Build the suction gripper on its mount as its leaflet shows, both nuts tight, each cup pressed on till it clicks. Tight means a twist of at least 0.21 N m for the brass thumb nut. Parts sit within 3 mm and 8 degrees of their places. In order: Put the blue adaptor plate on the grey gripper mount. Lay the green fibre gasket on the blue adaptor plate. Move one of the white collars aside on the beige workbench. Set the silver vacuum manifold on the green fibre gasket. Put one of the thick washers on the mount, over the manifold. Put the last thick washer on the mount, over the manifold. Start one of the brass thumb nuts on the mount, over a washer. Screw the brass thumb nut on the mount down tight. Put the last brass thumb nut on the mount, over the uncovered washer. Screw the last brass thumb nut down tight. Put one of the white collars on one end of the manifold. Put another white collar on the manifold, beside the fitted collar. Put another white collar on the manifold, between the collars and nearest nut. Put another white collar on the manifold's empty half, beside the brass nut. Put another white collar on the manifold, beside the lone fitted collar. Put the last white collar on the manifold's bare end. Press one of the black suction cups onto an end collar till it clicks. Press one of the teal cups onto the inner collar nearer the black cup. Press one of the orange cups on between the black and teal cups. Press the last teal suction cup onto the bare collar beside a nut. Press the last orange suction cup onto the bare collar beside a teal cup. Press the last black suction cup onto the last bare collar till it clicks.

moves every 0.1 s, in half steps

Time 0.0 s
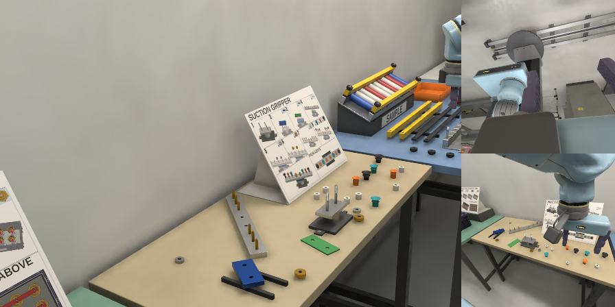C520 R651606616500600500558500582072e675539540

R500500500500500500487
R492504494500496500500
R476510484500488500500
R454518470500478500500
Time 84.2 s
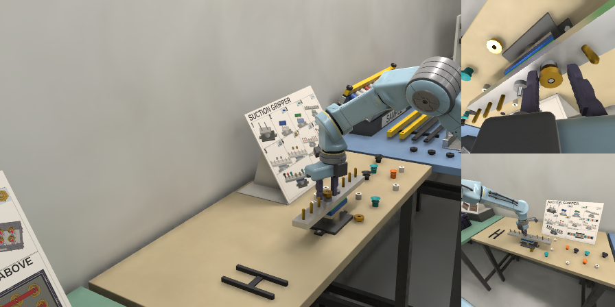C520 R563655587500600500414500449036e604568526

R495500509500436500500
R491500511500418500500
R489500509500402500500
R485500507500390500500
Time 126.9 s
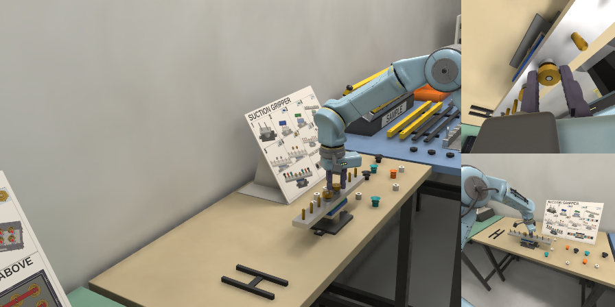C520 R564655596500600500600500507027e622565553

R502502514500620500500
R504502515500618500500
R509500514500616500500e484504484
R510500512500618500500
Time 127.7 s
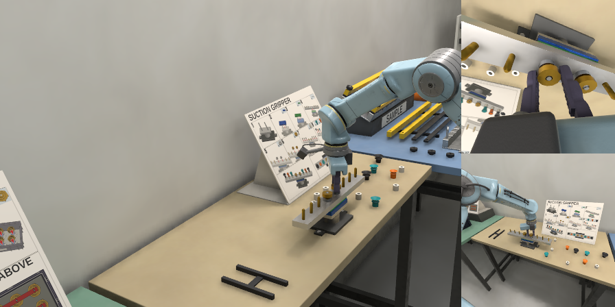C520 R568655599500600500483500401027e613566543

R513500494500618500500
R512500493500616500500
R509500489500614500500
R505500491500596500500e481506474
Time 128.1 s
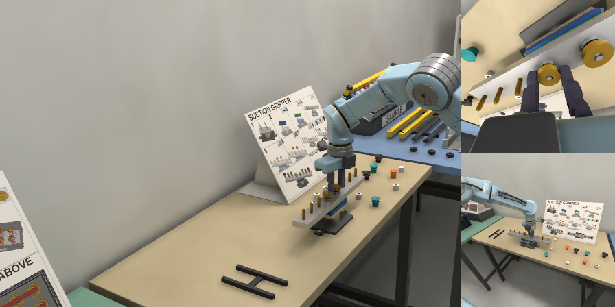C520 R570655598500600500414500449027e608568535

R502500496500548500500
R499500498500512500500
hold
hold
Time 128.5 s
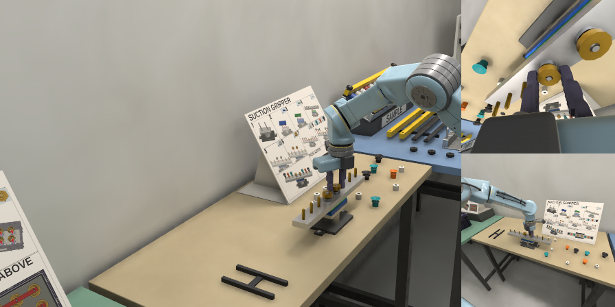C520 R570655597500600500408500461027e607568534

R504500502500498500515
R507500502500492500509e496502495
R505500506500464500500e498504501
R496502508500432500500
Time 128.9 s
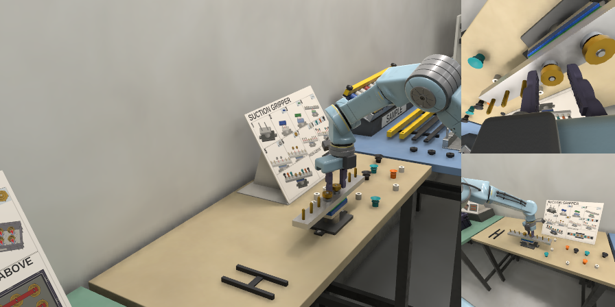C520 R571655598500600500417500445036e606568533

R495500512500412500500
R489500512500398500500
R484500509500386500500
R483500504500382500500
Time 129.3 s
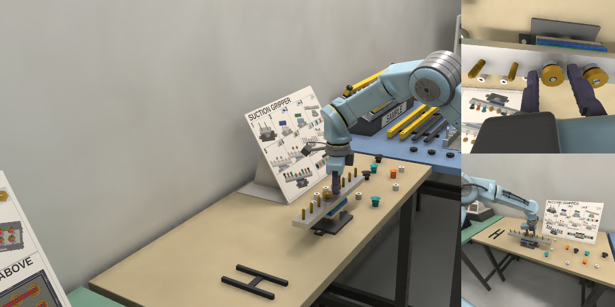C520 R568655600500600500482500402036e611567540

R483498501500384500500
R482500497500382500500
R482502494500382500500
R487502490500384500500
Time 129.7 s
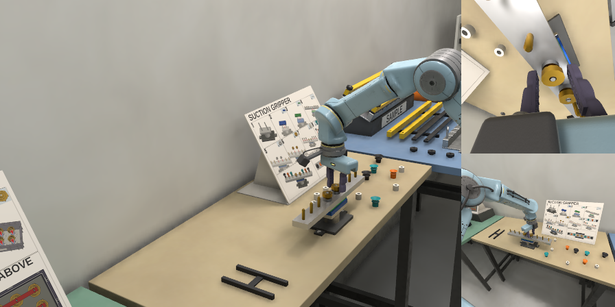C520 R564655599500600500565500424036e615567547

R488500486500384500500
R490500482500382500500
R495500481500384500500
R499500483502382499500
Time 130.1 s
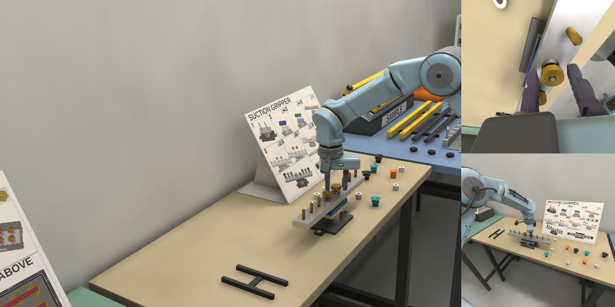C520 R563655596499600500600501503036e619566551

R503500482502382499500e528492524
R506500482500382500500
R511500488500386500500
R512500490500386500500
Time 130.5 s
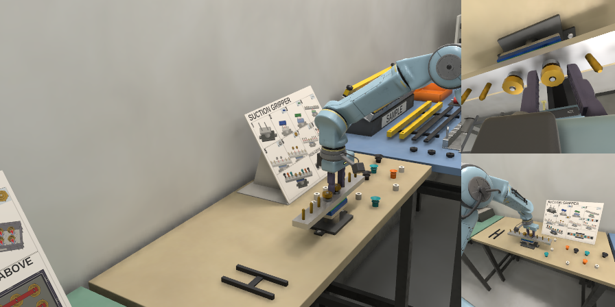C520 R564655593500600500568500573036e625564556

R516500491499388498500
R517500496500390500500
R517500499500390500500
R517500501500390500500
